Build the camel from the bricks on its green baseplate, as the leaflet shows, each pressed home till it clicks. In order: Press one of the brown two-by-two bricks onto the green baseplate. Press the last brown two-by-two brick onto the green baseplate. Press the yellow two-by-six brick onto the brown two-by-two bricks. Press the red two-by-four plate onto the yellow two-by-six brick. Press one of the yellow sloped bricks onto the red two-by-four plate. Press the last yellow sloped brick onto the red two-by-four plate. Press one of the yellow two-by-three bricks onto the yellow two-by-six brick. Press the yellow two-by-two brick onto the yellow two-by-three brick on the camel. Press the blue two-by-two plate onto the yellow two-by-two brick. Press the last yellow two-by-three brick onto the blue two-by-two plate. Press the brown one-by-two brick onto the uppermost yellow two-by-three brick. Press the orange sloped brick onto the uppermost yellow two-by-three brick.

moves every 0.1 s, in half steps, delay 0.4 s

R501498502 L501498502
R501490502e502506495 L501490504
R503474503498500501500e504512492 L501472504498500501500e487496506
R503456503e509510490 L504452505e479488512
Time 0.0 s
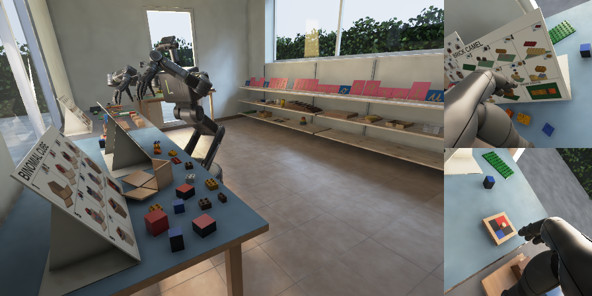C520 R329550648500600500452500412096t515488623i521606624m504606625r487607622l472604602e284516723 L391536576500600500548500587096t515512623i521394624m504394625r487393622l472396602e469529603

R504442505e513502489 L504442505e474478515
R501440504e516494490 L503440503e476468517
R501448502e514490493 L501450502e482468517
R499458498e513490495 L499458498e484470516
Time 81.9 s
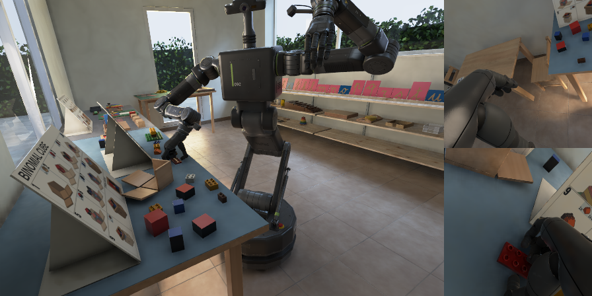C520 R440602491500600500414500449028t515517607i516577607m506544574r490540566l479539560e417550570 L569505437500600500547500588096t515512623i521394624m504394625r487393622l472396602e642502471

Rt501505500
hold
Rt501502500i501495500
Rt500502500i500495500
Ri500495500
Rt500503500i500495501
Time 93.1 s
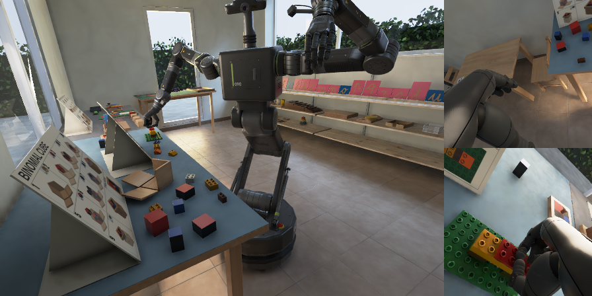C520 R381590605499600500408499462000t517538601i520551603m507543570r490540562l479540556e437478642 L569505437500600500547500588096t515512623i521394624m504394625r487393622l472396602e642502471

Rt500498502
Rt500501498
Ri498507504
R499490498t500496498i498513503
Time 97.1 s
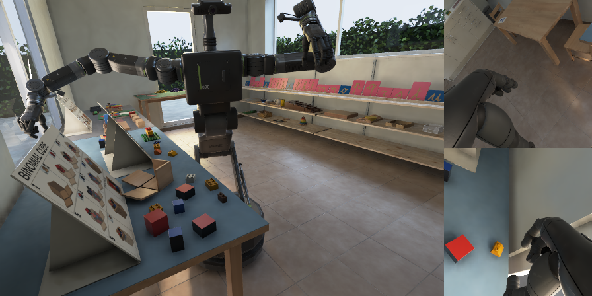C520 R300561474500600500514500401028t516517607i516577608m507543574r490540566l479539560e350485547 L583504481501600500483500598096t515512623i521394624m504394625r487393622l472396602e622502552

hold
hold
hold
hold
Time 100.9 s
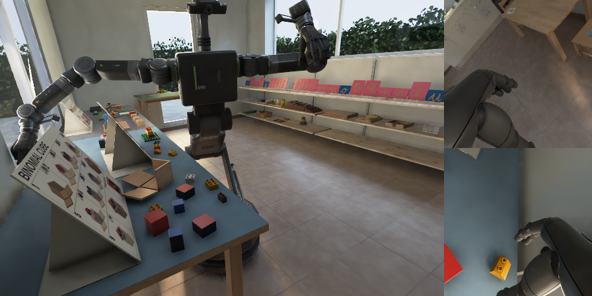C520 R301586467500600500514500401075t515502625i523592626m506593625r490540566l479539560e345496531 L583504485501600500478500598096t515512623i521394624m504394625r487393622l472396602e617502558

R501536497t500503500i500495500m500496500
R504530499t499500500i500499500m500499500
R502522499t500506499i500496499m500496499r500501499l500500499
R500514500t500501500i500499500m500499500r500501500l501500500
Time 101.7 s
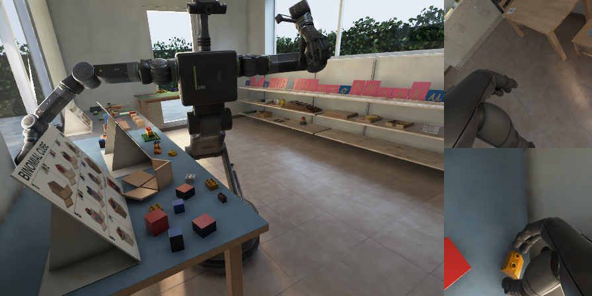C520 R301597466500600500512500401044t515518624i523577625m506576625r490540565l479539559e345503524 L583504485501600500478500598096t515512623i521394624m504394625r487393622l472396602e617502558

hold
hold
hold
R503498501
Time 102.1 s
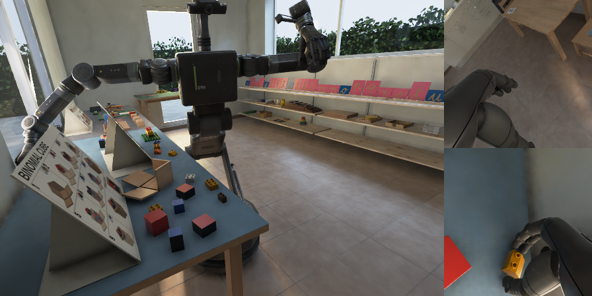C520 R301598466500600500512500401045t515517624i524577625m506577625r490540566l478539560e345503524 L583504485501600500478500598096t515512623i521394624m504394625r487393622l472396602e617502558

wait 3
Rt500503500i500498500m500498500
Rt500505500i500495500m500496500
Rm500496500
Rt500504500i500495500m500496500
Rt500503500i500495500m500496500
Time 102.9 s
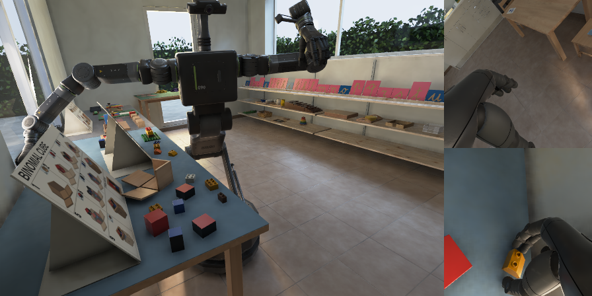C520 R301598466500600500512500401044t515517624i524577625m506576625r490540566l478539560e345503524 L583504485501600500478500598096t515512623i521394624m504394625r487393622l472396602e617502558

Rt500503500i500495500m500496500
R504494499t500503500i500495500m500496500
R504482499t500504500i500495500m500496500
R501466502500502500500t500499500i500501500m500496500
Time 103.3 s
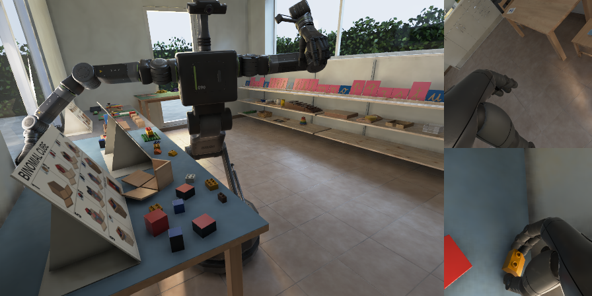C520 R301598466500600500512500401033t515522624i524570625m506571625r490540566l478539560e345503524 L583504485501600500478500598096t515512623i521394624m504394625r487393622l472396602e617502558

R496448518500510500500t500507499i500497499m500498499l500500499
R492434539501518502500t502522494i499490497m500492497r500500497l500500498e496448569
R488416565500530500500t503535488i498483495m500486494l501500497
R489406584500538500500t504536485i497481493m499483492r500500497
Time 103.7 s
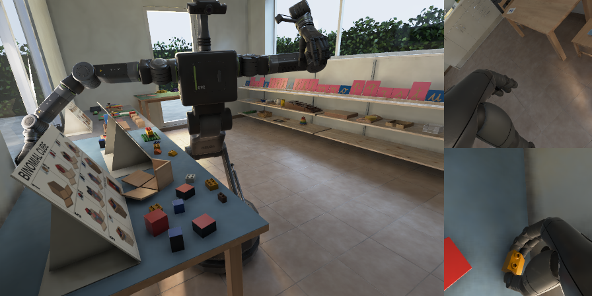C520 R301595466500600500512500401029t515523625i524567626m506567625r490540566l478539560e345501526 L583504485501600500478500598096t515512623i521394624m504394625r487393622l472396602e617502558

R485400598500544500500t504536485i497480493m499482492r500500497l501501497
R486402600500544500500r500500497
R486408596502542499500r500500497l500500498
R487418587502538499500r500500497l500500498
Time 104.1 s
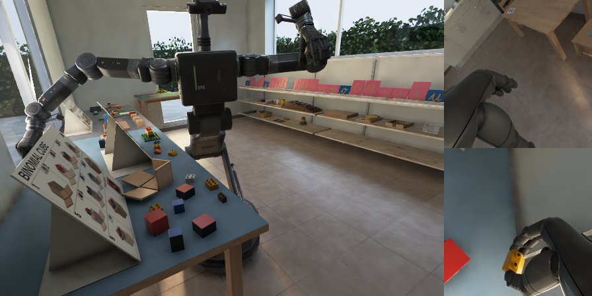C520 R299580478500600500494500400025t515526624i524567625m506567625r490540563l479539557e346487542 L583504485501600500478500598096t515512623i521394624m504394625r487393622l472396602e617502558

R492434568500530500500
R493454549499522498500r500501497l500501498
R498476526
R499490509502504499500
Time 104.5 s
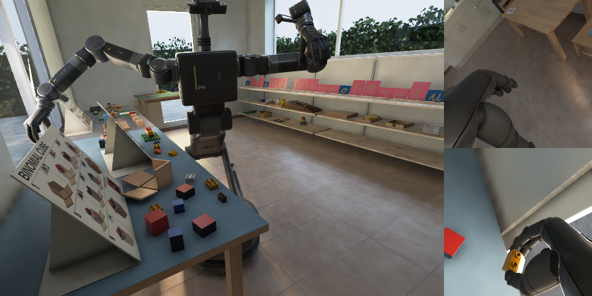C520 R296563497499600501466501406025t515526624i524566625m506567625r490540560l479540554e354469554 L583504485501600500478500598096t515512623i521394624m504394625r487393622l472396602e617502558

Rr500501499l500501498
hold
R501498497500500500500
Rr499502499
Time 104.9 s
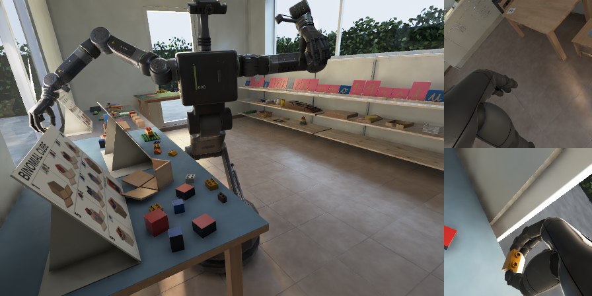C520 R295557503500600500457500410025t515526624i524566625m506567625r490541557l478541552e357463558 L583504485501600500478500598096t515512623i521394624m504394625r487393622l472396602e617502558

hold
B501505494
B504514483
B508525469
B511534457
B514543446
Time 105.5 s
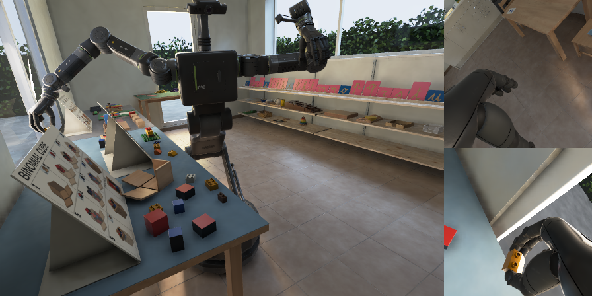C520 R295557504500600501456501410025t515526624i524566625m506567625r490543556l478542551e358463558 L583504485501600500478500598096t515512623i521394624m504394625r487393622l472396602e617502558

B517550436
B520556428
B522560422
B523564419
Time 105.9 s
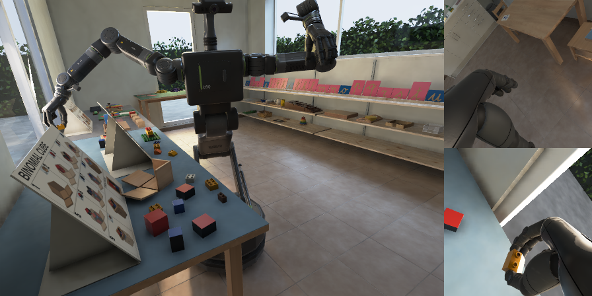C520 R304557524500600501446501416025t515526624i524566625m506567625r490543556l478542551e373463570 L588504472500600500489500599096t515512623i521394624m504394625r487393622l472396602e630502542

B523565418
B523563419
B522561421
B520556427
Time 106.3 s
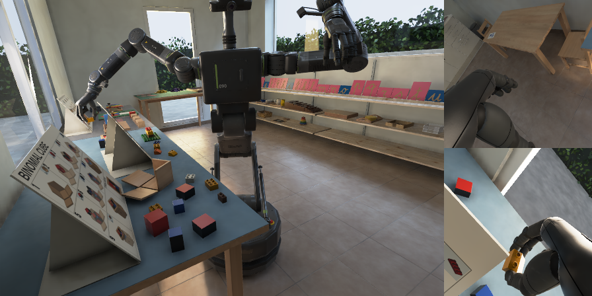C520 R326557558500600501429501429025t515526624i524566625m506567625r490543556l478542551e403463589 L592504447500600500511500599096t515512623i521394624m504394625r487393622l472396602e648502505

B518551435
B515544444
B512536455
B508526467
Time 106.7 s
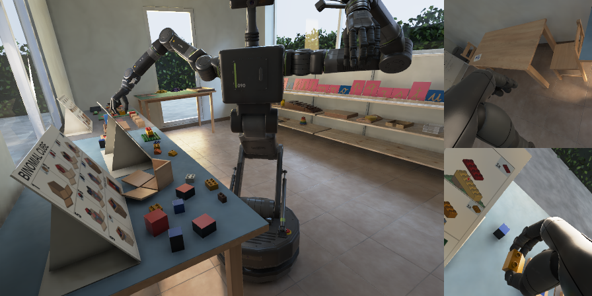C520 R357556587500600501416500447025t515526624i524566625m506567625r490543556l478542551e437463601 L592505420500600500533500594096t515512623i521394624m504394625r487393622l472396602e658502464

B505515481
hold
hold
hold
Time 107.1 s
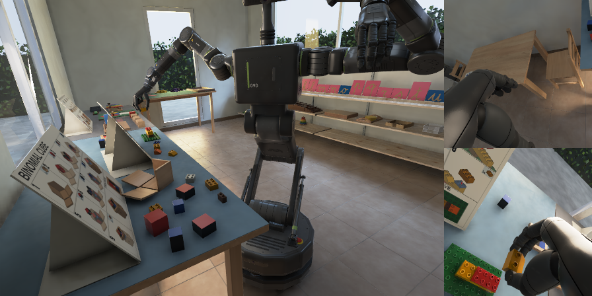C520 R378556601500600501409500459025t515526624i524566625m506567625r490543556l478542551e460463604 L588505403500600500545500589096t515512623i521394624m504394625r487393622l472396602e660502439

hold
hold
hold
hold
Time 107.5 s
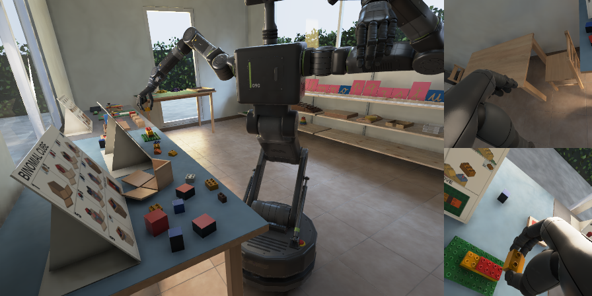C520 R379557603500600500408501460025t515526624i524566625m506567625r490543556l478542551e462463604 L587504403500600499547500589096t515512623i521394624m504394625r487393622l472396602e660502437

hold
R498516501
R498536505
R497568510500502500500
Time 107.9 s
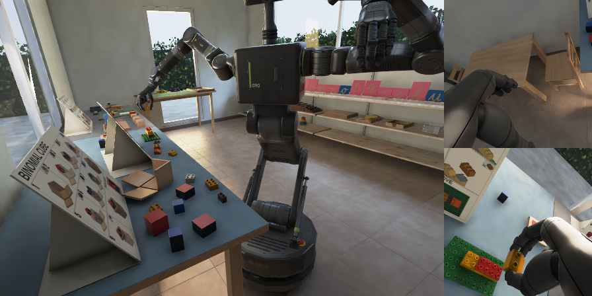C520 R380557603500600501409501460025t515526624i524566625m506567625r490543556l478542551e462463604 L587504403500600500546500589096t515512623i521394624m504394625r487393622l472396602e660502437

R495586516
R494588515
R493574511
R496552501
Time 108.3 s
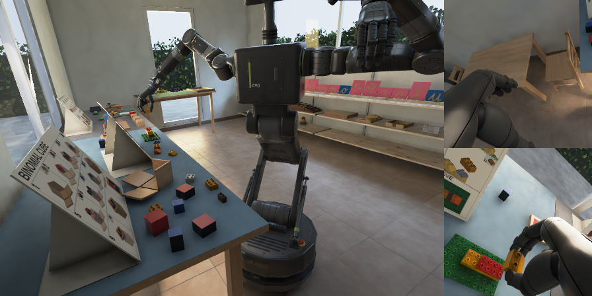C520 R379563604500600501408500460025t515526624i524566625m506567625r490543556l478542551e460468606 L587504403500600500546500589096t515512623i521394624m504394625r487393622l472396602e660502437

R499536496
R501518496
R501504497501500502500
hold
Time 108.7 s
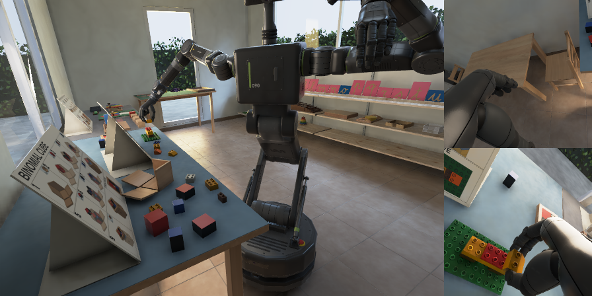C520 R378579607500600500408500460025t515526624i524566625m506567625r490543556l478542551e456480609 L587504403500600500546500589096t515512623i521394624m504394625r487393622l472396602e660502437

hold
hold
R501494497
R499492498
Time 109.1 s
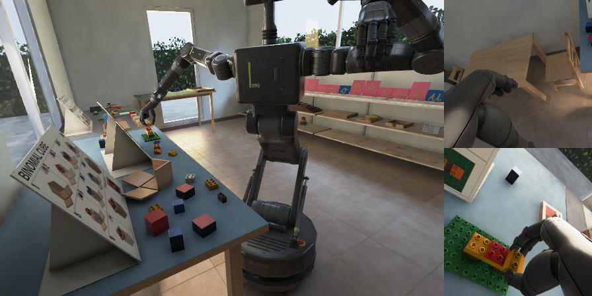C520 R378581606500600500408500460025t515526624i524566625m506567625r490543556l478542551e456482609 L587504403500600500546500589096t515512623i521394624m504394625r487393622l472396602e660502437

R490496495500498500500
R480500492497494499500
R482506491
R492506494
R499504496t505536485m499482493
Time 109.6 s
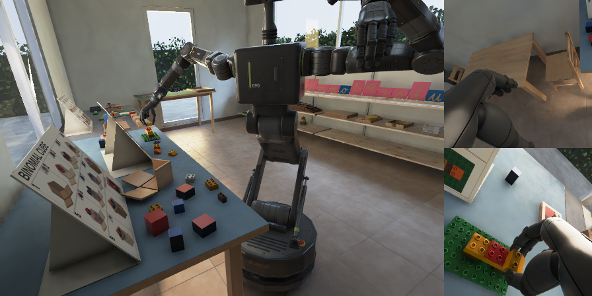C520 R378581606500600500408500460025t515526624i524566625m506567625r490543556l478542551e456482609 L587504403500600500546500589096t515512623i521394624m504394625r487393622l472396602e660502437

hold
hold
hold
R501498497
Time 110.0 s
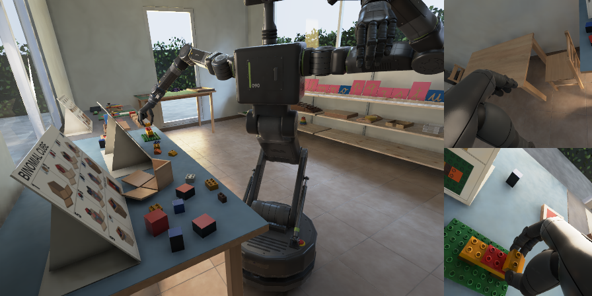C520 R375582605500600499409500458025t515526624i524566625m506567625r490543556l478542551e454484608 L587504403500600500546500589096t515512623i521394624m504394625r487393622l472396602e660502437

R501498497501498502500
R499498498501494502500
R499502498
R499506498
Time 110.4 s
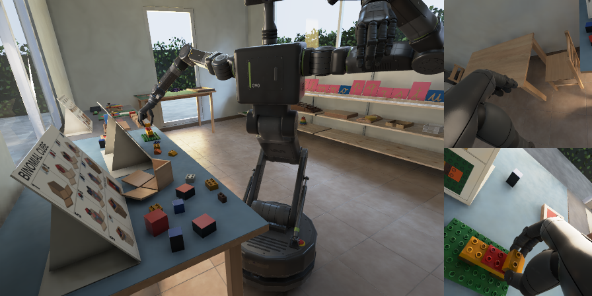C520 R375582605500600499409500458025t516526624i524567625m506567625r490543556l478542551e454484608 L587504403500600500546500589096t515512623i521394624m504394625r487393622l472396602e660502437

R501508497
R501508497
R501508497
R501510497
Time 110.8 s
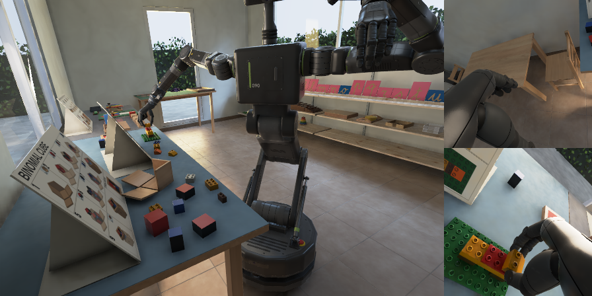C520 R375583605499600499410499456025t516526624i524567625m506567625r490543556l478542551e454485608 L587504403500600500546500589096t515512623i521394624m504394625r487393622l472396602e660502437

R501512497
R501516497
R499518498
R501518497
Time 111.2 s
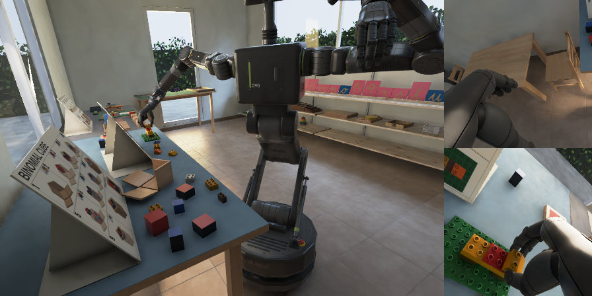C520 R375584605499600499410499456025t516526624i524567625m506567625r490543556l478542551e453487609 L587504403500600500546500589096t515512623i521394624m504394625r487393622l472396602e660502437

R501522497
R501526497
R496502499500500500500
hold
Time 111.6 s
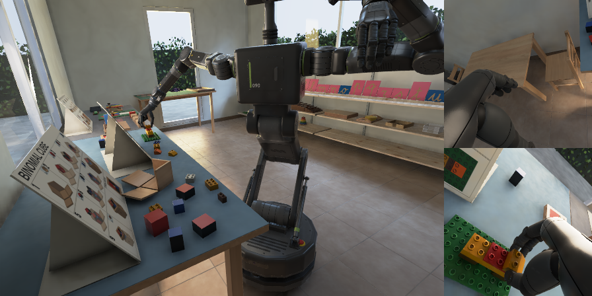C520 R375585605499600499410499456025t515526624i524567625m506567625r490543556l478542551e453488609 L588505402500600500546500589096t515512623i521394624m504394625r487393622l472396602e660502437

hold
hold
hold
R499498498
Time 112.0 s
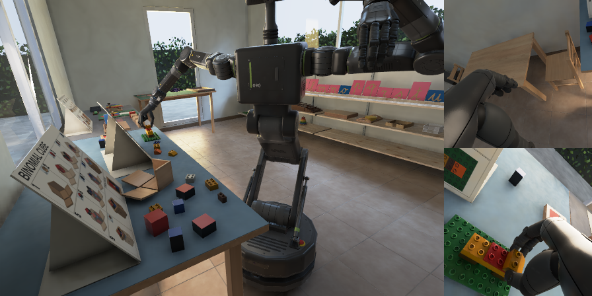C520 R375585605499600499410499456025t516526624i524567625m506567625r490543556l478542551e453487608 L587505403500600500546500589096t515512623i521394624m504394625r487393622l472396602e660502437

hold
hold
hold
hold
hold
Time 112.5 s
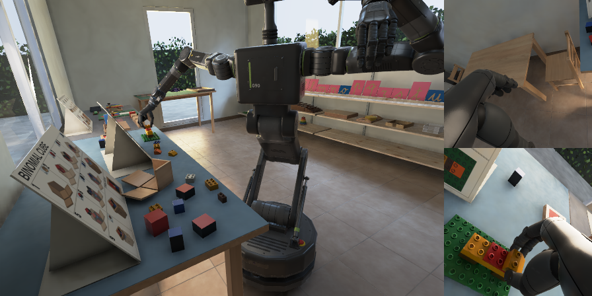C520 R374585605499600499410499456025t516526624i524567625m506567625r490543556l478542551e453487608 L587504403500600500546500589096t515512623i521394624m504394625r487393622l472396602e660502437

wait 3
Rt501521493i499489497m500490496
Rt500502500i500499500m500499500
Rt500499500i500501500m500501500
Rt500499500i500502500m500501500
Rt500499500i500502500m500502500
Rt500498500i500502500m500502500
Rt500492500i500507500m500508500r500499502l500499501
Rt500492500i500508500m500508500r500498506l501498505
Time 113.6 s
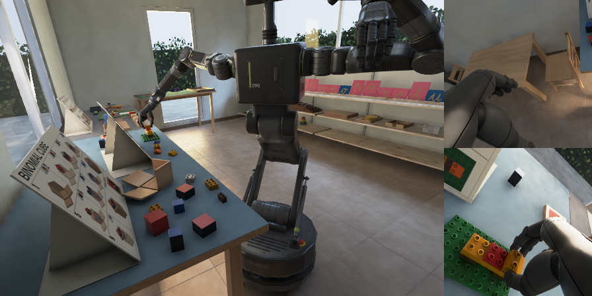C520 R374585605499600499410498456030t516524624i524569625m506569625r490543556l478542551e453487609 L587504403500600500546500589096t515512623i521394624m504394625r487393622l472396602e660502437

Ri500505500r500499504l500498504
Rt500498500i500502500r500497504l501498504
Rr500498504l501499504
Rl501500504
R501490497t500501500
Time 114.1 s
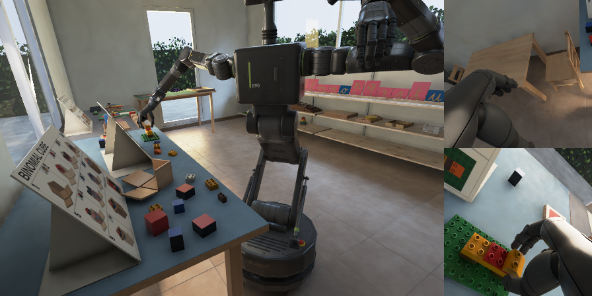C520 R374585605499600499410498456045t516517624i524576626m506576625r490542559l478540554e453487609 L587504403500600500546500589096t515512623i521394624m504394625r487393622l472396602e660502437

R501478497r500500502
R501464497l500500501
R501452497r500501502
R509450482500496500500r500501501
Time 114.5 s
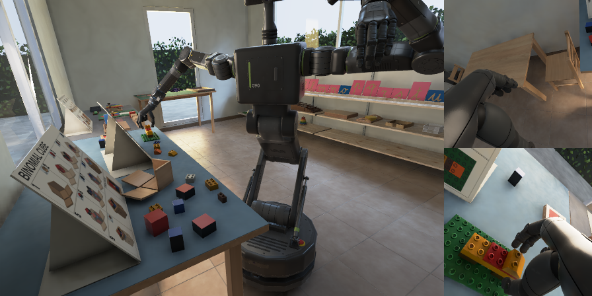C520 R374585605499600499410498456047t515516624i524577626m506578625r490540564l479539558e453487609 L587504403500600500546500589096t515512623i521394624m504394625r487393622l472396602e660502437

R529462454500490500500
R549480420500484500500
R563496398502480499500
R568504388502478499500
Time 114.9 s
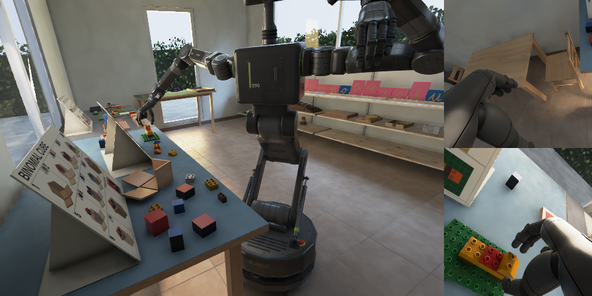C520 R375577605499600499410498456046t516516624i524577626m506578625r490540566l478539560e455481608 L587504403500600500546500589096t515512623i521394624m504394625r487393622l472396602e660502437

R570508383499478498500
R568508384499478498500
R567508380499476498500
R565510381500476500500
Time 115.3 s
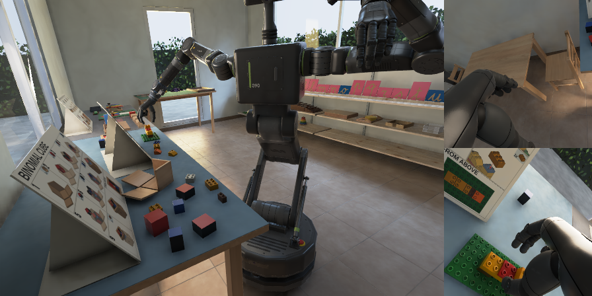C520 R385575587499600500417499445046t516516624i524577626m506578625r490540566l478539560e459473608 L587504403500600500546500589096t515512623i521394624m504394625r487393622l472396602e660502437

R566512383500476500500
R567516386500476500500
R571516385500478500500
R573514384499478498500
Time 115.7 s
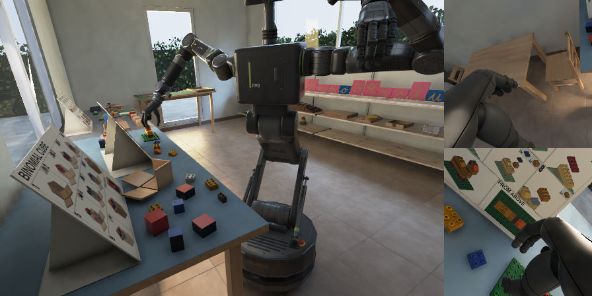C520 R397577567499600500425499434046t516516624i524577626m506578625r490540566l478539560e459470606 L587504403500600500546500589096t515512623i521394624m504394625r487393622l472396602e660502437

R576512381499478498500e448510459
R574514382500476500500
R571518381500476500500
R561520393500478500500
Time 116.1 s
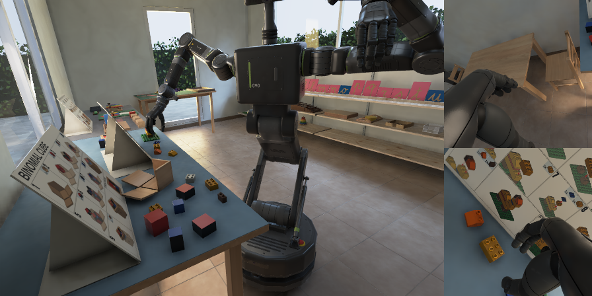C520 R410580545499600500436499423046t516516624i524577626m506578625r490540566l478539560e452471601 L587504403500600500546500589096t515512623i521394624m504394625r487393622l472396602e660502437

R552520410499482498500
R536520439500488500500
R519520468
R505518490
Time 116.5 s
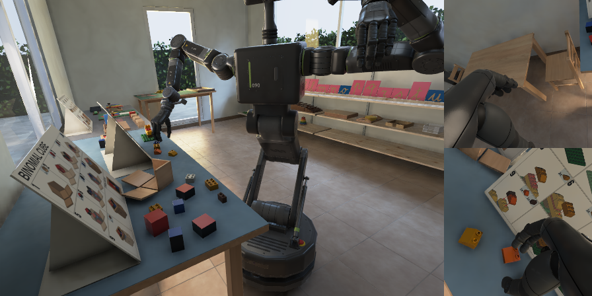C520 R425584520499600500450500413046t516516624i524577626m506578625r490540566l479539560e440475591 L587504403500600500546500589096t515512623i521394624m504394625r487393622l472396602e660502437

R499510498
hold
hold
hold
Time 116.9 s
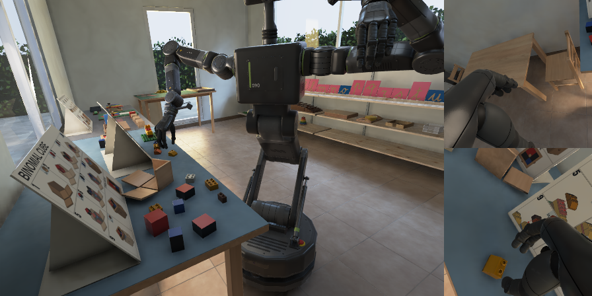C520 R430587512499600501455500411046t516516624i524577626m506578625r490540566l479539560e435482587 L587504402500600500546500589096t515512623i521394624m504394625r487393622l472396602e660502437

hold
hold
R498500501
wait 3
R504502499
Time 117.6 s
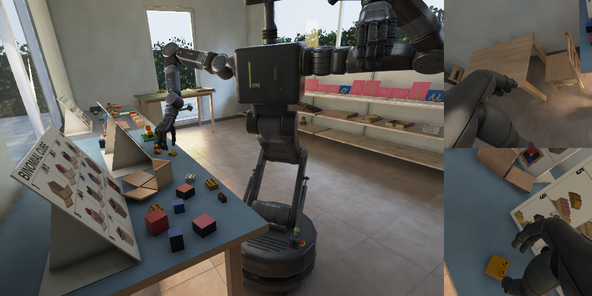C520 R430588512499600500455500411046t516516624i524577626m506578625r490540566l479539560e434483587 L587504403500600500546500589096t515512623i521394624m504394625r487393622l472396602e660502437

R510506499
R512514498
R510520499
R506524500500498500500
R503526501
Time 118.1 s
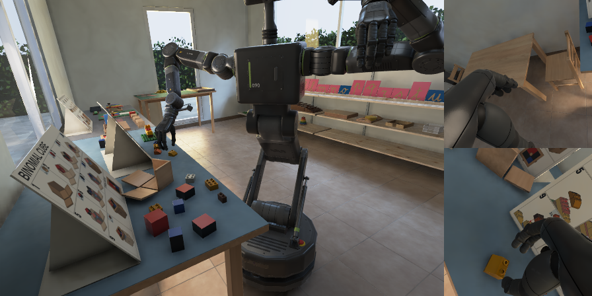C520 R430589512499600500455500411046t516516624i524577626m506578625r490540566l479539560e434483587 L587504403500600500546500589096t515512623i521394624m504394625r487393622l472396602e660502437

R500524500
R500518500
R499512498
R499508498
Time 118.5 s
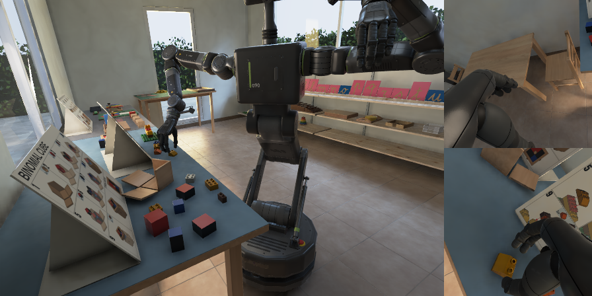C520 R432593512499600500455500411046t516516624i524577626m506578625r490540566l479539560e433487587 L587504403500600500546500589096t515512623i521394624m504394625r487393622l472396602e660502437

hold
hold
hold
R502502499
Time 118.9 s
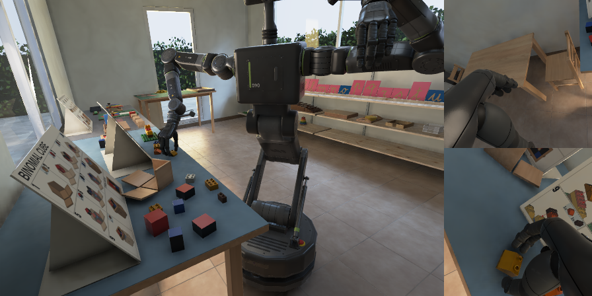C520 R432596512499600500455500411046t516516624i524577626m506578625r490540566l479539560e432490586 L587504403500600500546500589096t515512623i521394624m504394625r487393622l472396602e660502437

hold
R502502499
hold
hold
Rt499505500i500495500m501495500
